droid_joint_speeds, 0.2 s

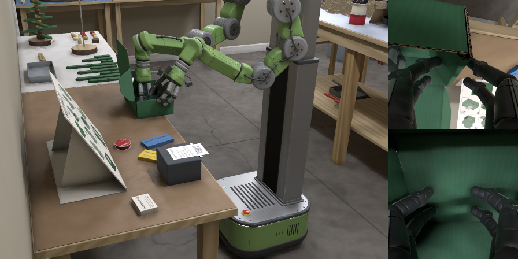R joints -18 20 45 39 43 -126 -27, 603 -38 858, 7 -1 -100, 2 100 -1, 54, tips 19 -36 146, 18 33 145, -18 36 147, -18 -37 146. L joints -17 -18 51 88 16 -100 -38, 574 116 910, 64 7 -77, -13 99 -1, 35, tips 18 25 147, 18 -26 147, -18 -45 150, -18 25 147. Torso joints 674. Base. Camera 1092 1734 1574, -35 -84 -42, -92 38 1

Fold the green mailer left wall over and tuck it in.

[0.00, 0.00, -0.01, 0.00, 0.00, 0.01, 0.00, 0.54, 0.000, 0.000, 0.000, 0.000, 0.000, 0.000, 0.000, 0.000, 0.000, 0.000, 0.000, 0.000, -0.16, 0.04, 0.01, -0.09, -0.24, -0.11, 0.50, 0.70, 0.000, 0.000, 0.000, 0.000, -0.008, -0.002, 0.000, 0.061, -0.013, 0.000, 0.000, 0.000, 0.001, 0.000, 0.000, 0.00]
